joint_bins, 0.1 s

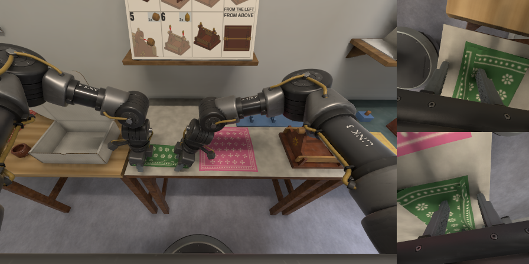R joints 86 4 -109 96 -46 -5 90, 450 82 17, -3 42 -91, -100 1 3, 49. L joints 97 22 -123 112 -70 -4 -94, 448 230 16, -3 17 -98, 100 -1 -3, 49. Torso joints 706. Base. Head 0 50. Camera 127 0 597, 64 0 -77, 0 -100 0

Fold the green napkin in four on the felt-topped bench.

130 129 130 130 127 130 130 113 130 128 129 130 127 130 130 112 128 128 128 128 128 128
